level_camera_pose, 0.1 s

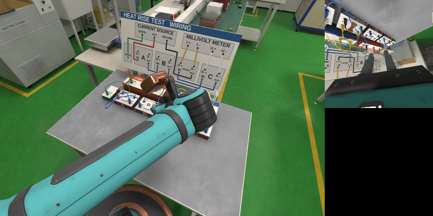R -2 429 365, -36 70 62, -87 0 -50, 30. Camera 1484, 1 76 65, 100 -2 0
R500607341464570562413500450030

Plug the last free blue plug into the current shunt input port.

R499605340464570562413500450030
